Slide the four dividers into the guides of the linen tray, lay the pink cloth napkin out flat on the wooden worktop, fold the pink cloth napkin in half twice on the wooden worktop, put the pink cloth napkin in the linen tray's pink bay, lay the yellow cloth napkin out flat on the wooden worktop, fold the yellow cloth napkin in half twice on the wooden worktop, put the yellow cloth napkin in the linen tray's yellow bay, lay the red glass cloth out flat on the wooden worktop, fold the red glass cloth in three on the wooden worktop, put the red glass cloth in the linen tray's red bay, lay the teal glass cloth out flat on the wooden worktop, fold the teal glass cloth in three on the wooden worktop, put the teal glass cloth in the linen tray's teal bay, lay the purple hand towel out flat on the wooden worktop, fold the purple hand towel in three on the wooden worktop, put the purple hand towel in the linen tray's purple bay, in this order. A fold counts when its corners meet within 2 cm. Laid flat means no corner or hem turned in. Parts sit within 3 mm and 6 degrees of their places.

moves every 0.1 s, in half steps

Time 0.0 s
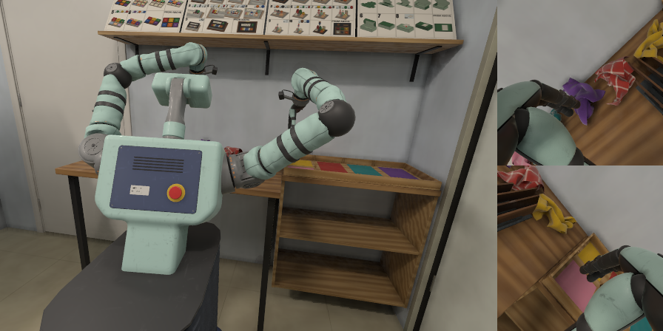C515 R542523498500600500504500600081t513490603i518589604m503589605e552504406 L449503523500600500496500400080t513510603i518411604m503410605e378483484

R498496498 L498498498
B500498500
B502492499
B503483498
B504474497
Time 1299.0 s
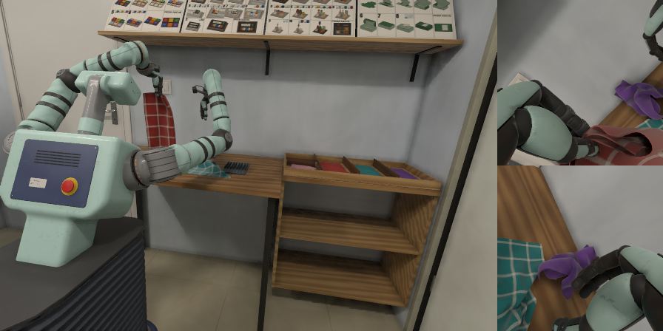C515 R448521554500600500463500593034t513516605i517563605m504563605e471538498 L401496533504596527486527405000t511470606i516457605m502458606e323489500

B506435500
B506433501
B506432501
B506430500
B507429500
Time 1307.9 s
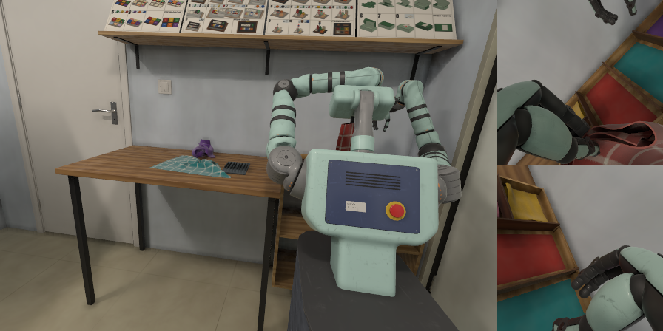C515 R654521544500600500462500593034t513516605i517563605m504563605e681538488 L607515503502599511486511402000t511470606i516458605m502458606e530488488

hold
B504500500
B514500499
B526499499
B537499499
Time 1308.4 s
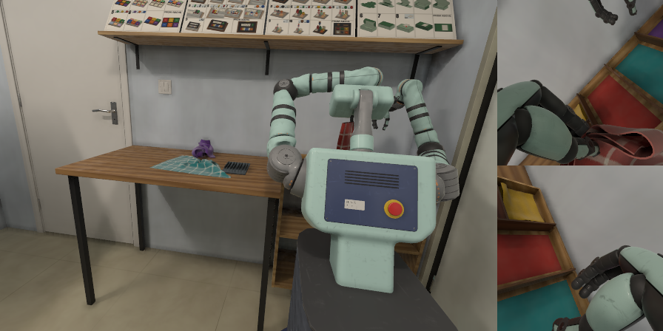C515 R655521548500600500462500593034t513516605i517563605m504563605e682539494 L608515507502599512486512402000t511470606i516458605m502458606e531488494

B545499498
B548499498
B547499498
B542499498
B534499499
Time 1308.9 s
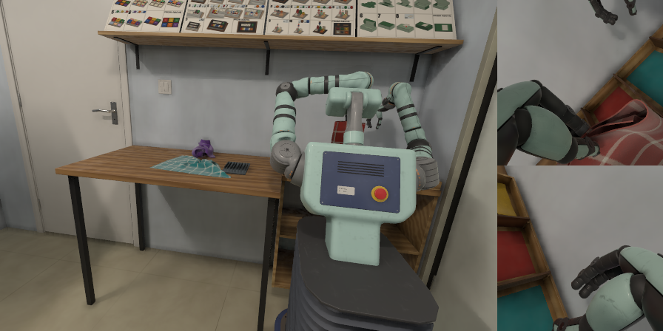C515 R660522574500600500463500593034t513516605i517563605m504563605e687538517 L613515533502599511485511402000t511470606i516458605m502458606e536488518

B522499500
B509499500
hold
hold
hold
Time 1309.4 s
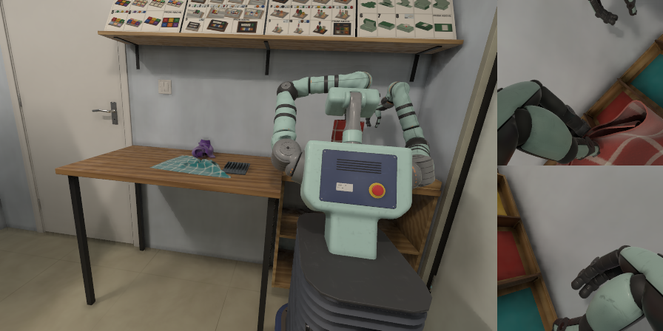C515 R662521578500600500463500593034t513516605i517563605m504563605e689538522 L614514537502599512485512402000t511470606i516458605m502458606e537487524

hold
hold
hold
hold
hold
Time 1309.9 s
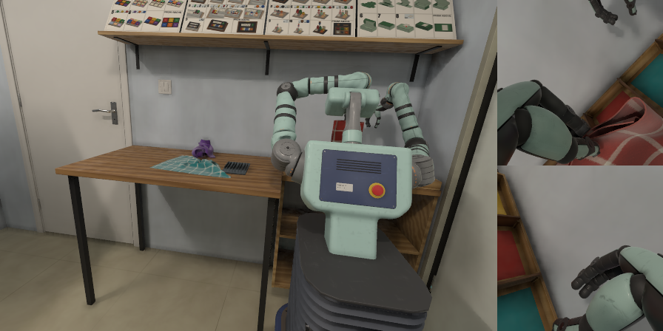C515 R662521579500600500463500593034t513516605i517563605m504563605e688538523 L614515538502599511485511402000t511470606i516458605m502458606e537488524

hold
hold
hold
hold
L497500506498500500500
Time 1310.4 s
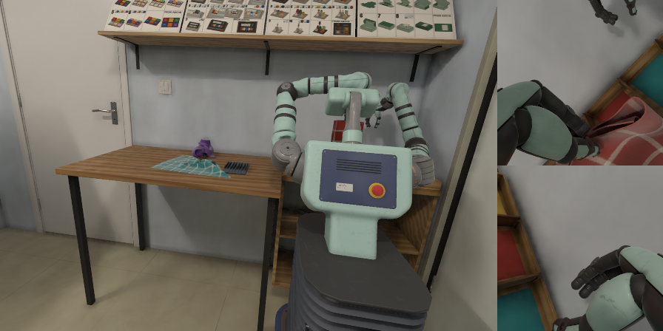C515 R662521579500600500463500593034t513516605i517563605m504563605e688538523 L614515538502599511485511402000t511470606i516458605m502458606e537488524

L496504517496500500500
L495508523492500501500
L495512527490500501500
L498512531488500501500
L498514532488500501500
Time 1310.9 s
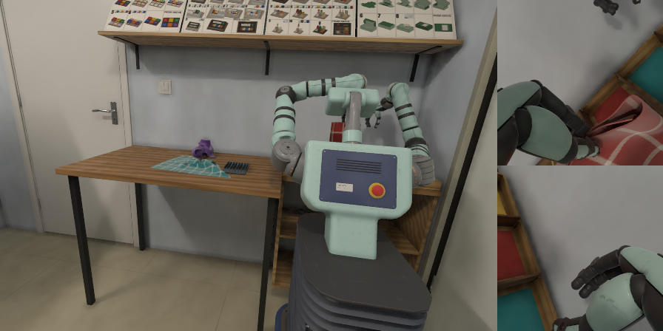C515 R662521579500600500463500593034t513516605i517563605m504563605e688538523 L614518545501600503485503401000t511470606i516458605m502458606e537492528

L496516533490500501500
L496514533490500501500
L496514533490498501500
L498516532490498501500
L500516530490500501500
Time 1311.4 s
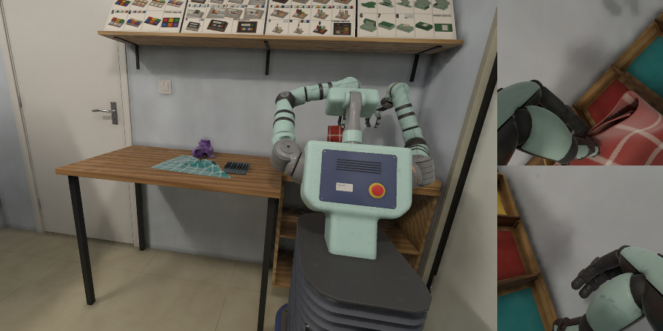C515 R662521579500600500463500593034t513516605i517563605m504563605e688538523 L613523555499600492486492401000t511470606i516458605m502458606e538497534

L499518528490500501500
L499518526490500501500
L501520524490500501500e513532523
L503520524490500501500
L503522526492500501500
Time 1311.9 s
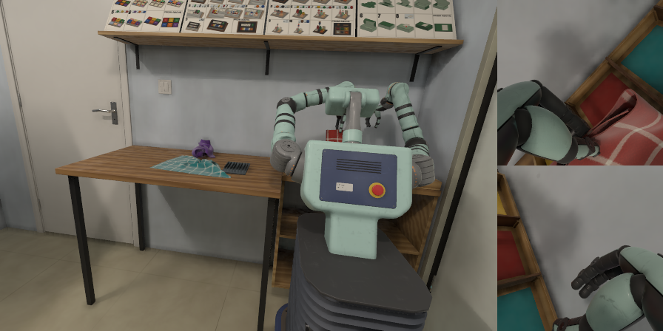C515 R662521579500600500463500593034t513516605i517563605m504563605e688538523 L614529562497598482486482403000t511470606i516458605m502458606e540504538

L501524528492500501500
L499524528490500501500
L501522526490500501500
L503524524492500501500
L503524524492500501500
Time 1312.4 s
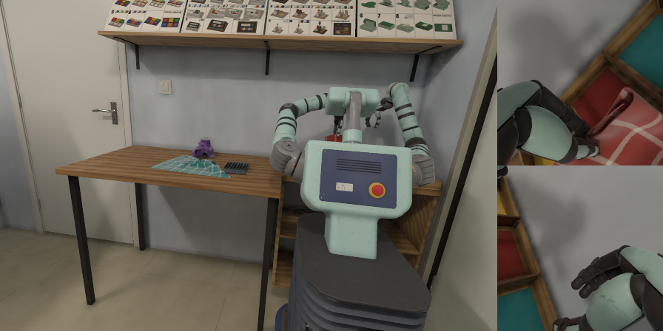C515 R662521579500600500463500593034t513516605i517563605m504563605e688538523 L615536569496596474486473405000t511471606i516458605m502458606e544510541

L503526524492500501500
L503526522494500501500
L504528520494500501500
L504528518496500500500
L502528516496500500500
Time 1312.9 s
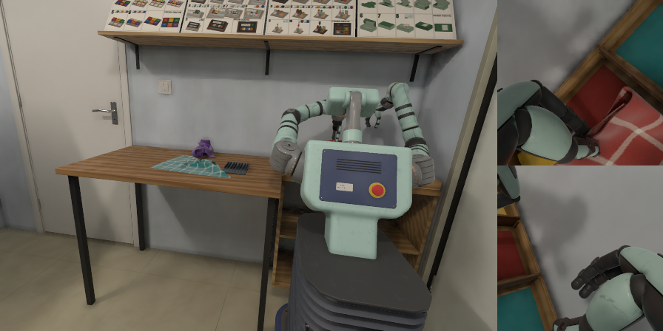C515 R662521579500600500463500593034t513516605i517563605m504563605e688538523 L617545576495594466487466407000t511471606i516458605m502458606e548516544

L500528518496500500500
L498528520496500500500
L500528518494500499500
L502526516494500499500
L500522514
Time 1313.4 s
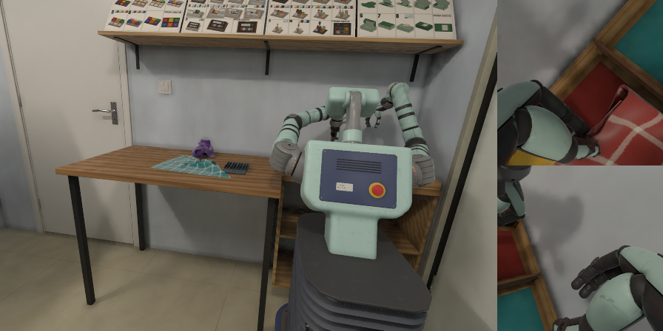C515 R662521579500600500463500593034t513516605i517563605m504563605e688538522 L618553581494592462487461409000t511471606i516458605m502458606e551522545

L499516508498500500500
L498508502
hold
hold
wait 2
L498496498
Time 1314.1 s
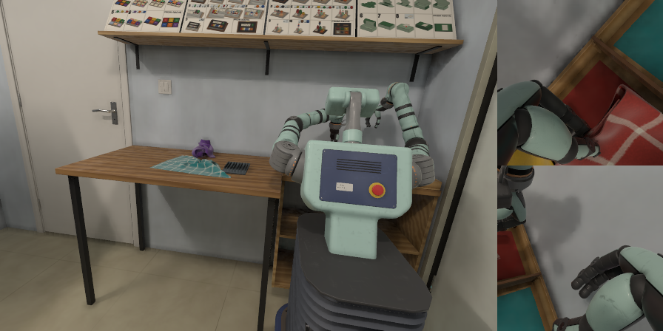C515 R662521579500600500463500593034t513516605i517563605m504563605e688538522 L618557583494592460487460409000t511471606i516458605m502458606e552524546

L498500502
L499506508
L497510510
L495512513
L498514514
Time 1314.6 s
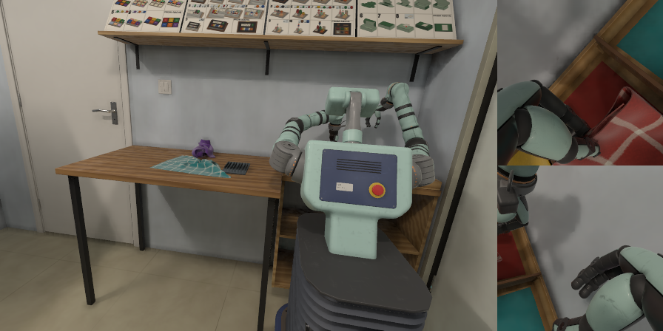C515 R662521579500600500463500593034t513516605i517563605m504563605e688538522 L618559586494591460487460409000t511471606i516458605m502458606e553526546

L500516514
L498516514
L498516514
L498516514
L498516516
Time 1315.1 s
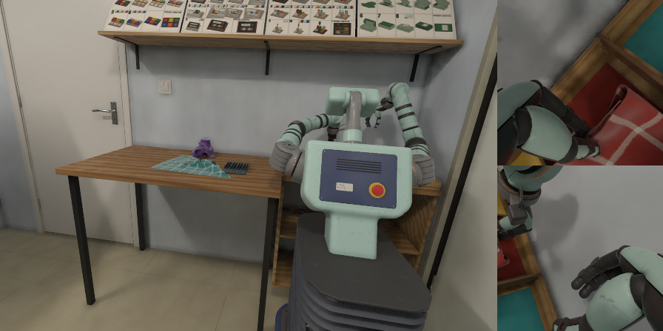C515 R662521579500600500463500593034t513516605i517563605m504563605e688538522 L618564591494591460487459410000t511471606i516458605m502458606e556530546

L500514514502500500500
L500514514506500501500
L498516514508500499500
L498516514508500497500
L498514514508500499500
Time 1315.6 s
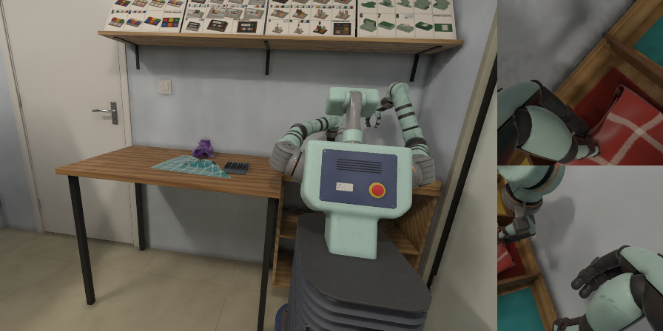C515 R662521579500600500463500593034t513516605i517563605m504563605e688538522 L619569596494593463487463408000t511471606i516458605m502458606e558533546

L500514514508500499500
L501514512510500499500
L501514512512500499500
L499512510514500496500
L497512510516500496500
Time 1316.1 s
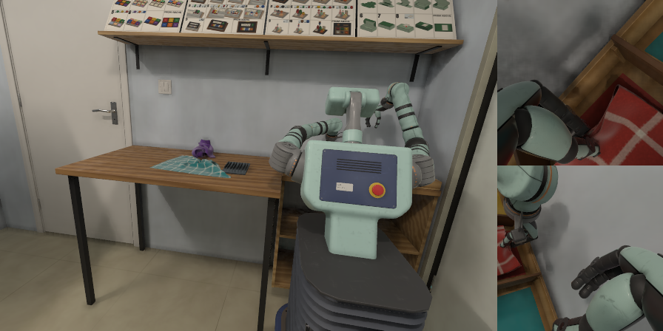C515 R662521579500600500463500593034t513516605i517563605m504563605e688538522 L620574601495596473486473405000t511471606i516458605m502458606e557535547

L497510508516500496500
L499506506512500497500
L498502504
L498498500502500500500
hold
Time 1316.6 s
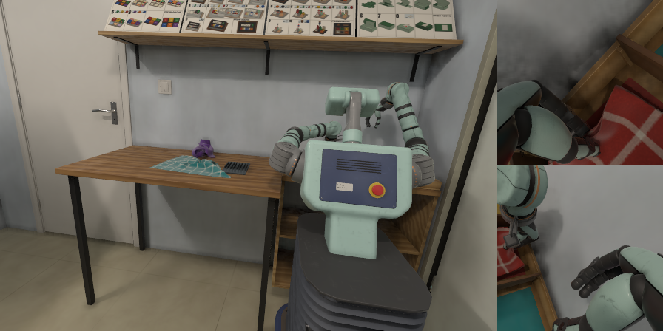C515 R662521579500600500463500593034t513516605i517563605m504563605e688538522 L620577604497598481486481403000t511471606i516458605m502458606e554537548

hold
L495496495
L495498491t503482494i501510496m502505497
L495498489502498500500t502493497i502498500m501497499
L494496487t501495499
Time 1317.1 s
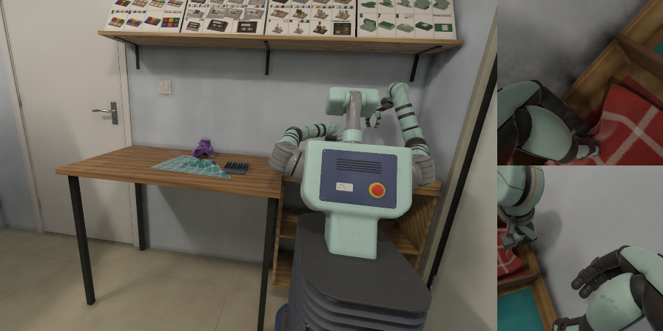C515 R662521579500600500463500593034t513516605i517563605m504563605e688538522 L620577603497598482486482403001t512470605i517457606m503456606e553537549

L494496485502500500500t501502499i501492499m500492499
L494498485502500500500t501499499i501496499m500497500
L494498487502500500500t500505499i500491499m501492500
L495498489502500500500t500503500i500497500m500498500
L495498493506500499500t500508500i500493500m500494500
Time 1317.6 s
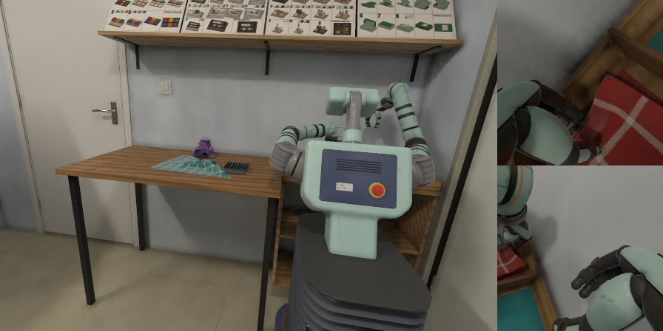C515 R662521579500600500463500593034t513516605i517563605m504563605e688538522 L619577600497599484486484402010t513471604i518448605m504448605e549536549

L497496494510500499500t500511500i500490500m500490500
L500496496514500498500t500510500
L498496498518500498500
L496496500520500498500
L498496500518500496500
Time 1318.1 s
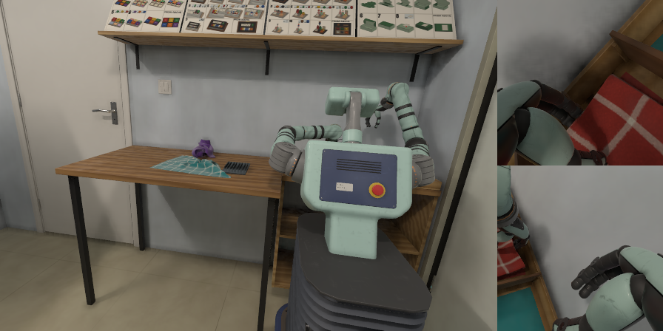C515 R662521579500600500463500593034t513516605i517563605m504563605e688538522 L619577600499600499486499401032t513483604i518438605m504438605e545536550

L498494500514500496500
L498492498512500499500i500500501
L498490498510500499500
L498486498508500499500
L498486498506500499500
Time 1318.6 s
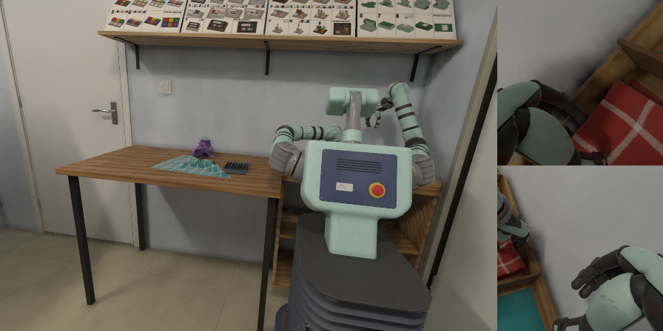C515 R662521579500600500463500593034t513516605i517563605m504563605e688538522 L619575601501600510486510401033t513484604i518437606m504438605e543535550

L498486498506500499500
L498488498506500499500
L500490498504500500500
hold
hold
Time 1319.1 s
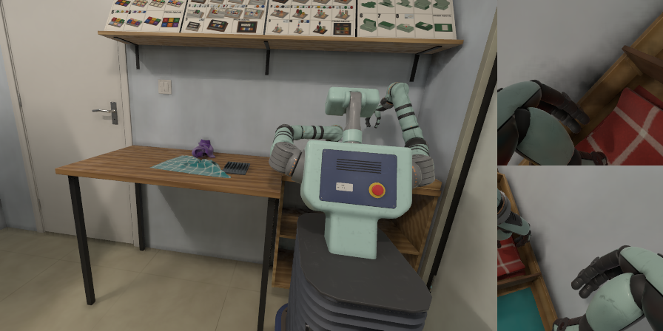C515 R662521579500600500463500593034t513516605i517563605m504563605e688538522 L619573601501599514486514402033t513484604i518438606m504438605e542535550

L498496498
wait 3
L497484494
L497470492502500500500
L495458489
L490454485500502498500
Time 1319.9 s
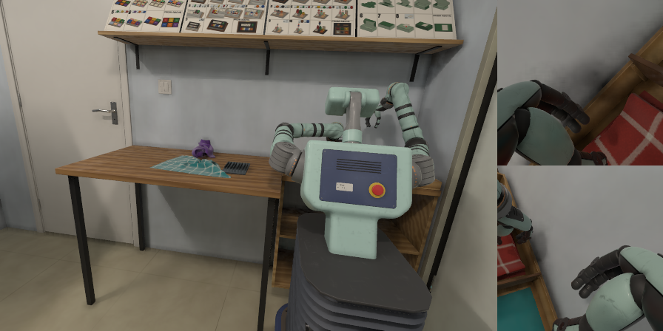C515 R662521579500600500463500593034t513516605i517563605m504563605e688538522 L619568600501599515486515402033t513484604i518438606m504438605e542532550

L486454482500504498500
L481456480500506500500
L475460475500508500500
L472460471500508500500
L470462471500510500500
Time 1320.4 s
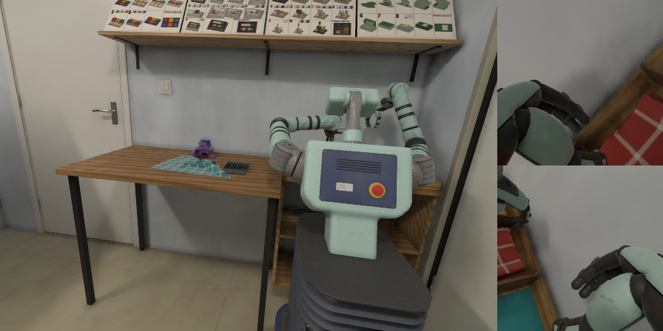C515 R662521579500600500463500593034t513516605i517563605m504563605e688538522 L614557594503599515480515403033t513484604i518438606m504438605e534526549

L470462471500510500500
L470462469498508500500
L470464469498508502500
L470464469500510500500
L470464469500510500500
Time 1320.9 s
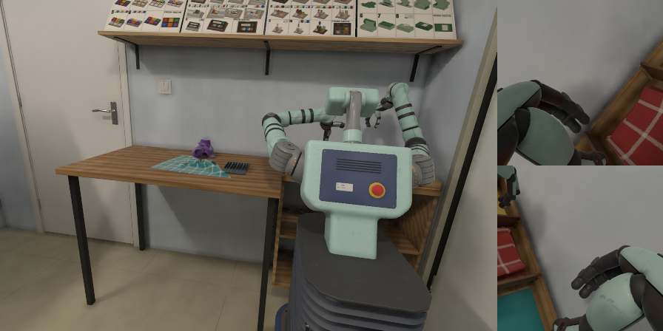C515 R662521579500600500463500593034t513516605i517563605m504563605e688538523 L606548586504599515471516405033t513484604i518438606m504438605e524521547

L470464469498510500500
L472464469498510500500
L472466467498508500500
L472468469500508502500
L477472473500508500500
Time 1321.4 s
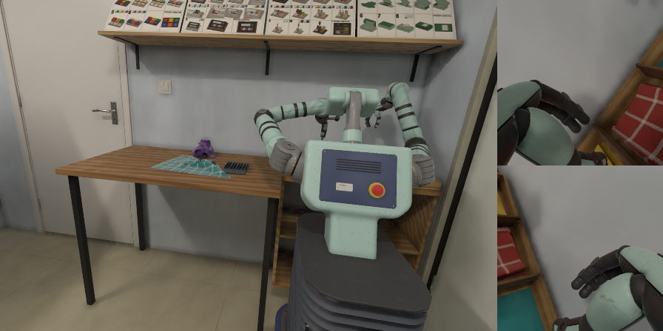C515 R662521579500600500463500593034t513516605i517563605m504563605e688538523 L598539578505599514463515408033t513484604i518438606m504438605e514517543

L481478480498506500500
L491486489
L497492494
hold
hold
